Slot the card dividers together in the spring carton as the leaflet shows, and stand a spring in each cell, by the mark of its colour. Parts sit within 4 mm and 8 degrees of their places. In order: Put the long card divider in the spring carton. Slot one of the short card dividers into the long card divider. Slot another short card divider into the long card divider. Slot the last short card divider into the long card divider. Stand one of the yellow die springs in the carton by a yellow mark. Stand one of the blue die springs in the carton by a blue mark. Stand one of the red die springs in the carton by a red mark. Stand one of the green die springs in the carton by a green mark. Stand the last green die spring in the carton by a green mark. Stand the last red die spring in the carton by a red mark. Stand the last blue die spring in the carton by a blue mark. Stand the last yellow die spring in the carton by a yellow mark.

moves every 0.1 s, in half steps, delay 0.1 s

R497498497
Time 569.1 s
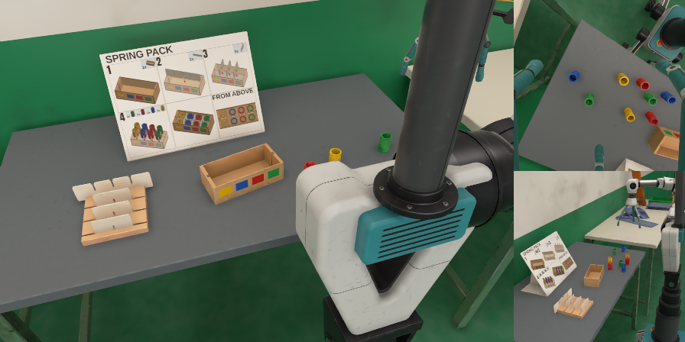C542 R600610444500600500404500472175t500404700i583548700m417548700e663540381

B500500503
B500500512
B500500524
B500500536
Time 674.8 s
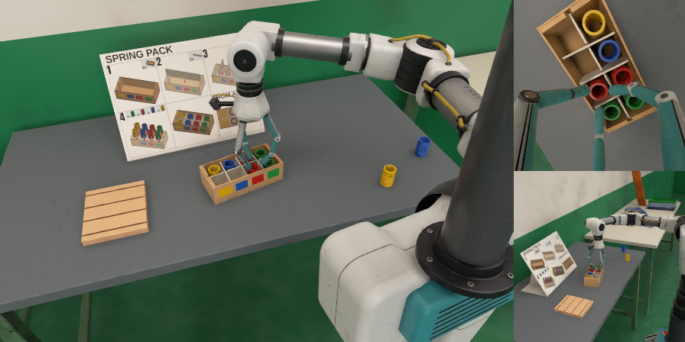C542 R494656439500600500554500584036t500476700i521512699m479512700e583591431

R597472518
R614486520
R620496521
R620498523
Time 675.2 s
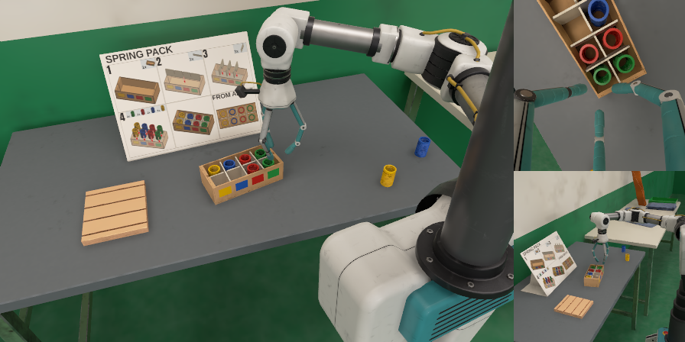C542 R513652443499600501554500584042t500473700i524514699m477514700e601590430

R619498523
R619498523
R620498521
R620500521
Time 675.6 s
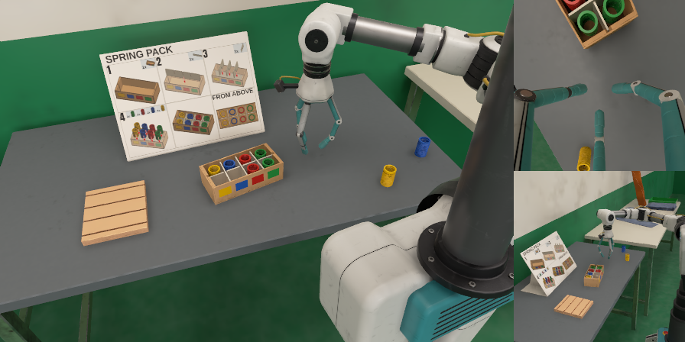C542 R535652448499600501554500584042t500473700i524514699m477514700e621591426

R620500521
R619498523
R619498523e589494450
R620498521
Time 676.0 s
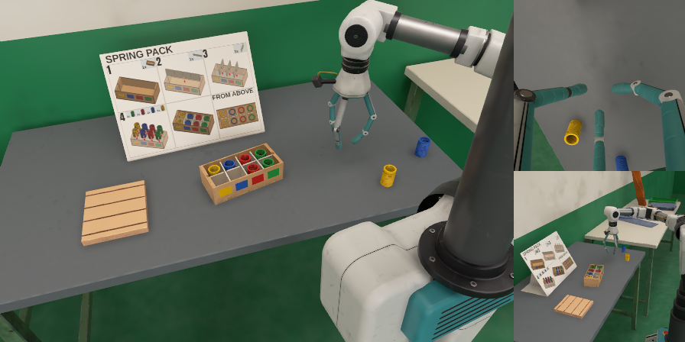C542 R557653453500600500554500584042t500473700i524514699m477514700e638591418

R620498521
R620498521
R620498523
R620498523
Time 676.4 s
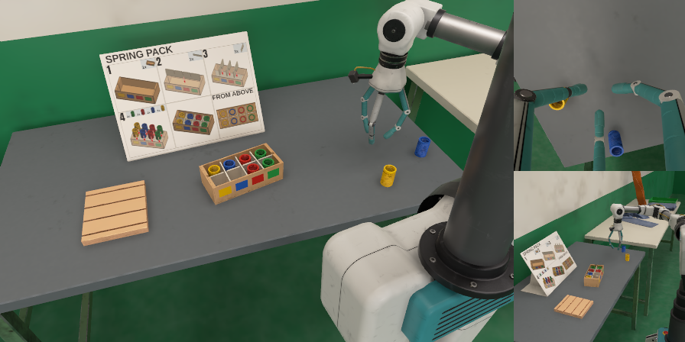C542 R579653457500600500554500584042t500473700i524514699m477514700e652591407

R620498523
R618500522
R612508521
R601516517
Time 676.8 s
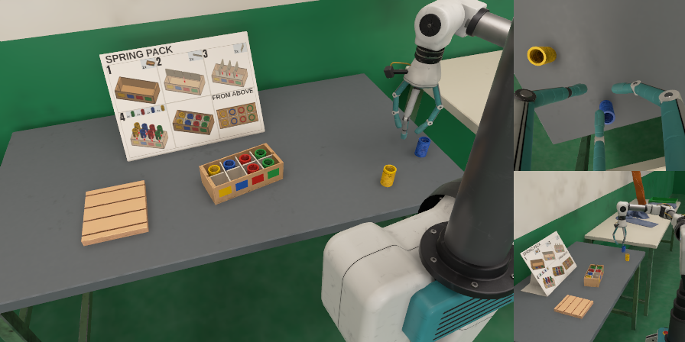C542 R600654462500600500554500584042t500473700i524514699m477514700e662591398

R575522513
R547522507
R519516502
R506506499
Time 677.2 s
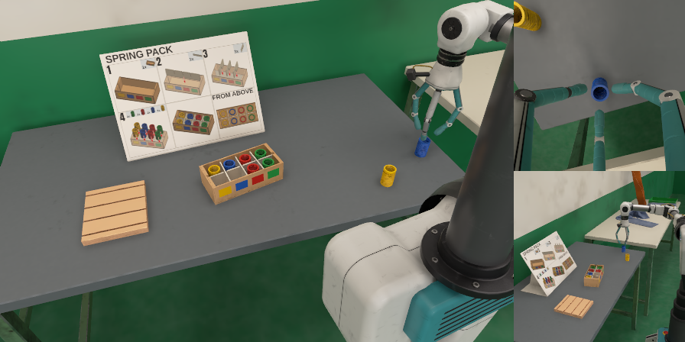C542 R611658464500600500554500584042t500473700i524514699m477514700e666591393

hold
R498496499500500500500
hold
hold
hold
